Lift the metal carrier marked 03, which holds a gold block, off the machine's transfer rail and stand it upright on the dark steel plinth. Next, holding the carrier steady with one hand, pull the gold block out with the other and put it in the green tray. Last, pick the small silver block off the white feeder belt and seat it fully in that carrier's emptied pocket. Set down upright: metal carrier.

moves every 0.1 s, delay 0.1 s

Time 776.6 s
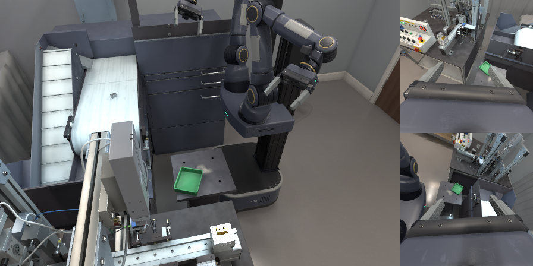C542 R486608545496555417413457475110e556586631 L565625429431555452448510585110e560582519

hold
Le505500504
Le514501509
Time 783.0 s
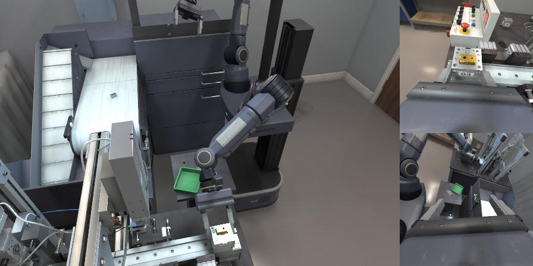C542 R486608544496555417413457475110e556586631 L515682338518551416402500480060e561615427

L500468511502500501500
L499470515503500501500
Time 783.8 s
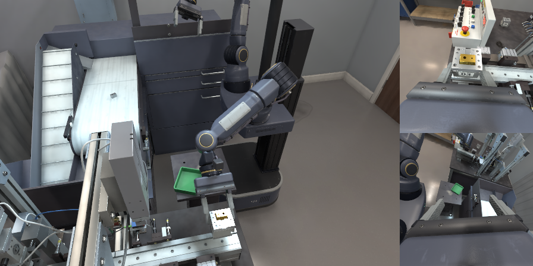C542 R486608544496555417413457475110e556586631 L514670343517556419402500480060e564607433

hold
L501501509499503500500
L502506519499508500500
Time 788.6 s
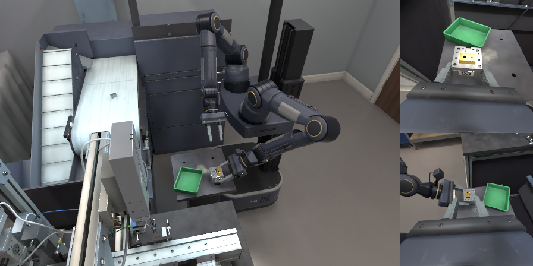C542 R518706463513560421401500484038e509604551 L520744442418556487484500599067e608650421

R502520481 L501499501500500500460
R502525475 L500499501500500500460
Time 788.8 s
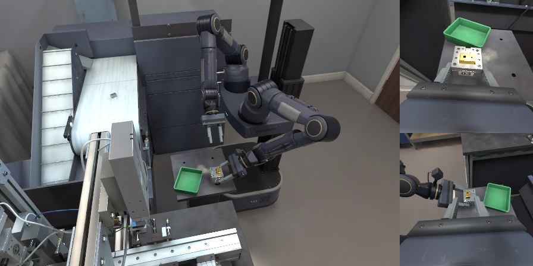C542 R518708461513560421401500484038e509606548 L520744442418556487484500599067e608650421

R503528473 L500499501500500500460
R503528472 L500499501500500500490
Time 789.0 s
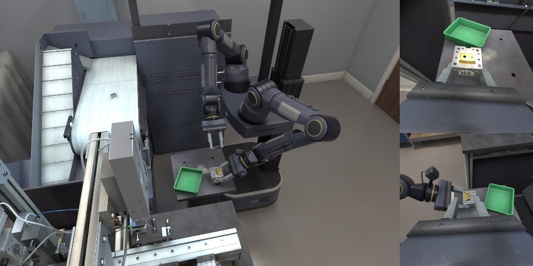C542 R518713456513560421401500484038e510611543 L520744442418556487484500599060e608650422

R503527474500501500500 L500499501500500500490
R503523477 L500499501500500500490
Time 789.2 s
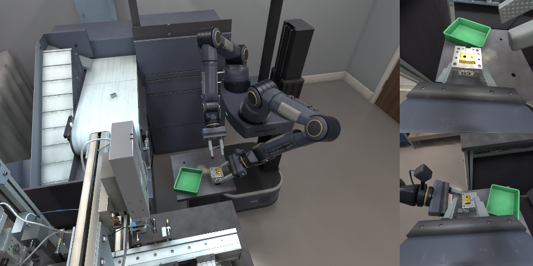C542 R519719449513560421401500484038e510617537 L520744442418556487484500599060e608650422

R502518483
R501511489
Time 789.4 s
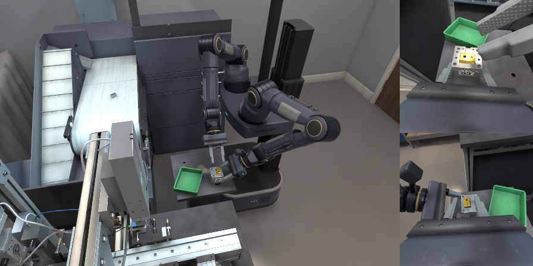C542 R520724444512560421401500484038e511622532 L520744442418556487484500599060e608650422

R501504496 L500500501
L500501501
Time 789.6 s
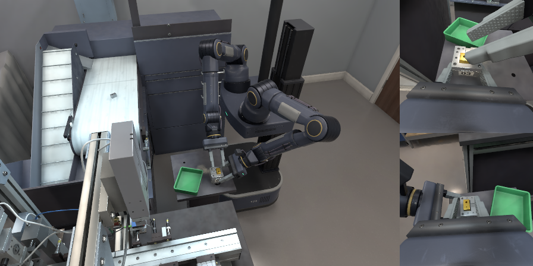C542 R520727442512560421401500485038e512626530 L520744442418556487484500599060e608650422

hold
hold
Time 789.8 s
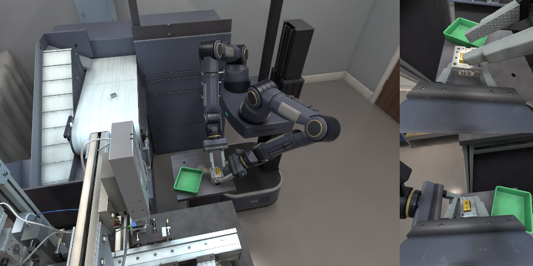C542 R520728441512560421401500485038e512626530 L520744442418556487484500599060e608650421

R501506498
R502512496
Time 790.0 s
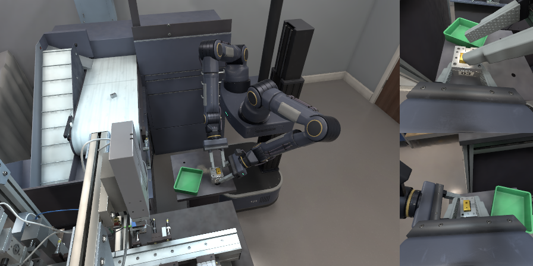C542 R520728441512560421401500485038e512626530 L520744442418556487484500599060e608650421

R502514497
R501510499
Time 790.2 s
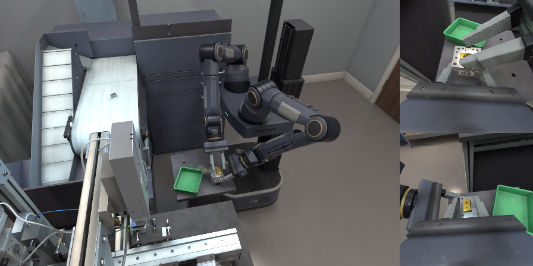C542 R521731440512560421401500485038e512628528 L520744442418556487484500599060e608650421

R500506501
hold
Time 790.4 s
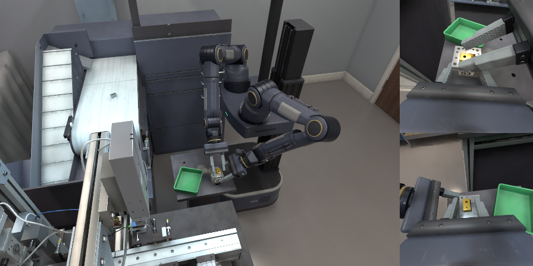C542 R521733440512560421401500485038e513630527 L520744442418556487484500599060e608650421

hold
R501499501500500500462
hold
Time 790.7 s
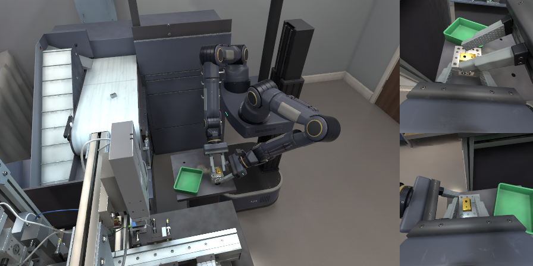C542 R520733440512560421401500485038e513631527 L520744442418556487484500599060e608650421

hold
hold
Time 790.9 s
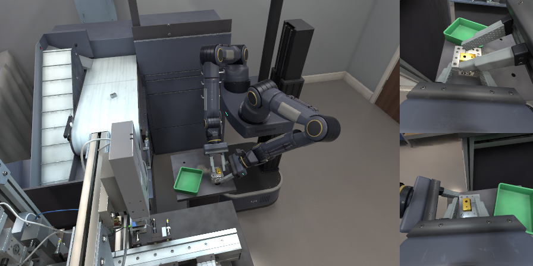C542 R521733440512560421401500485032e513631527 L520744442418556487484500599060e608650421

hold
hold
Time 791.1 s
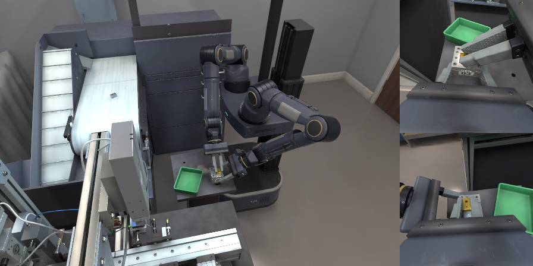C542 R521733440512560421401500485017e513631527 L520744442418556487484500599060e608650421

hold
R500495501
R500490501
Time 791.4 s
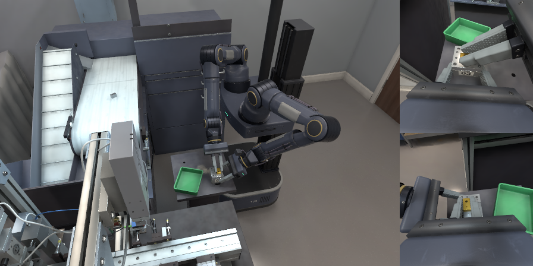C542 R521733440512560421401500485017e513631527 L520744442418556487484500599060e608650421

R500485500
R500482500
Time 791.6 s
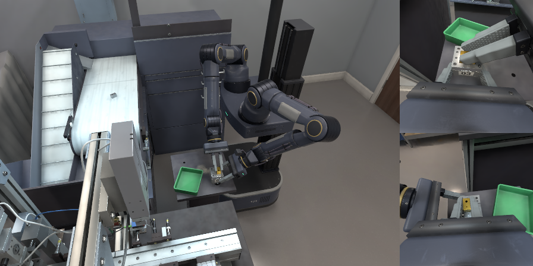C542 R521731440512560421401500485017e513629528 L520744442418556487484500599060e608650421

R500483501
R500486501
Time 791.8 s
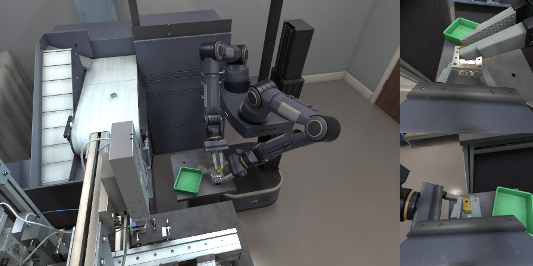C542 R520727440512560421401500485017e512627529 L520744442418556487484500599060e608650421

R501492501
hold
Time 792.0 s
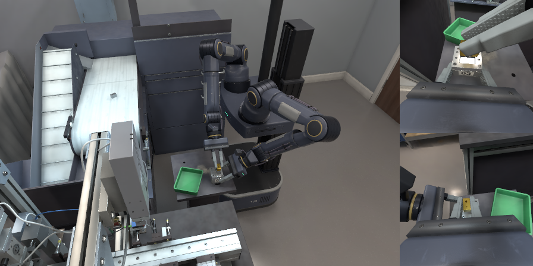C542 R520725440512560421401500485017e512625530 L520744442418556487484500599060e608650421

hold
hold
R491500499500501500500
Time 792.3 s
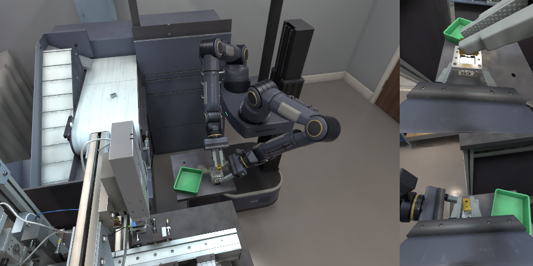C542 R521725440512560421401500485017e512624530 L520744442418556487484500599060e608650421

R480502498500502500500
R465504497500504500500
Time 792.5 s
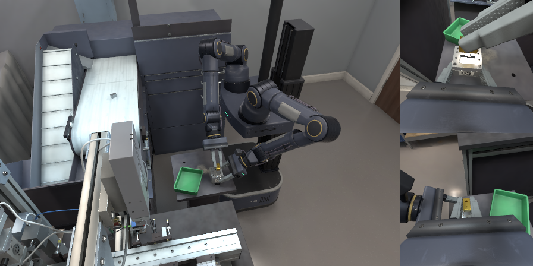C542 R518725439511560421401500486017e511625531 L520744442418556487484500599060e608650421

R453504495499505500500e465522515
R447505494499506500500e459528520
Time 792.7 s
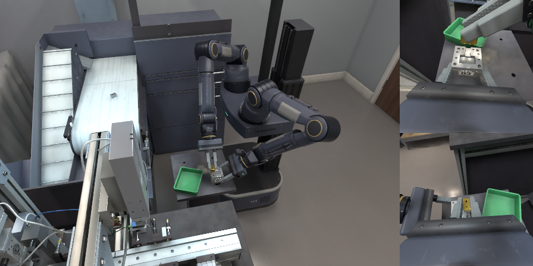C542 R511726438509561421401500489017e507627532 L520744442418556487484500599060e608650421

R448506495500506500500
R455511496500505500500
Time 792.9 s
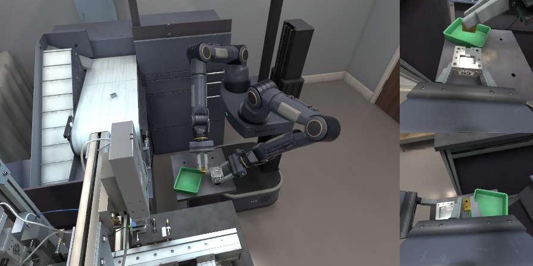C542 R500727437506560420400500493017e498633536 L520744442418556487484500599060e608650422

R465517497500504500500
R477524498499503500500
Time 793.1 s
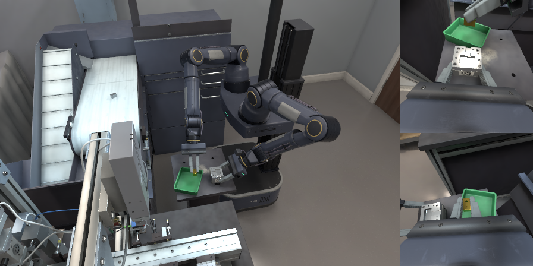C542 R491730436503561420400500496017e490641541 L520744442418556487484500599060e608650422

R487527499
R494526500
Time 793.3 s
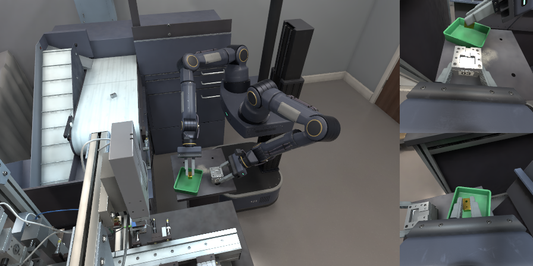C542 R487735435502560420400500498017e485650544 L520744443418556487484500599060e608650422

R496521500
R499515500
